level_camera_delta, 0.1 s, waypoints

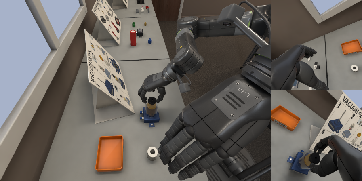R 54 477 376, 0 100 0, -100 0 9, 35, tips 15 23 124, 24 74 125, 6 74 124, -10 40 65, -21 39 59. L 95 257 112, 0 100 0, 91 0 42, 96, tips 15 12 123, 21 -106 124, 4 -106 125, -13 -107 122, -28 -104 102. Camera 1457, -2 74 67, 100 3 0

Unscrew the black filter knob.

R500499500500500500465t503528491i499486497m500486496r500500498l500500497 L501500500500500500500
